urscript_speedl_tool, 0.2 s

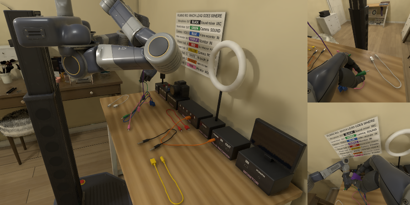R -71 72 940, -17 57 80, 98 0 21, 5, tips 16 32 124, 16 59 125, 6 45 62, -10 43 55, -22 42 51. L -77 403 1201, -44 87 24, 47 0 88, 0, tips 18 -36 125, 16 -58 125, 6 -45 62, -10 -42 56, -22 -42 51. Base. Camera 567, 0 43 91, 100 0 0

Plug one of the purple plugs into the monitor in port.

speedl(in_tool([-0.004, 0.007, -0.009, 0.00, 0.00, 0.00]), a=5) # right
rq_move(255) # right
set_thumb([0.000, 0.000, 0.000]) # right
set_index([0.000, 0.000, 0.000]) # right
set_middle([0.000, 0.000, 0.000]) # right
set_ring([0.000, 0.000, 0.000]) # right
set_little([0.000, 0.000, 0.000]) # right
speedl(in_tool([-0.003, 0.001, 0.011, 0.01, -0.03, 0.01]), a=5) # left
rq_move(255) # left
set_thumb([-0.005, 0.001, 0.000]) # left
set_index([0.000, 0.000, 0.000]) # left
set_middle([0.000, 0.000, 0.000]) # left
set_ring([0.000, 0.000, 0.000]) # left
set_little([0.000, 0.000, 0.000]) # left
set_base([0.000, 0.000, 0.00])
